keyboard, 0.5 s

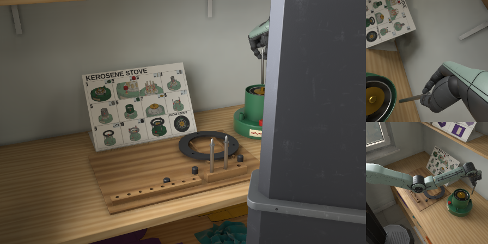R 320 429 1630, 20 94 27, -78 -2 63, 0, tips 20 42 148, 23 66 150, 8 54 76, -14 52 68. Base. Camera 721, -1 41 91, 100 2 0

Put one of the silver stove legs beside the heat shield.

> d4 f8 w2 q1
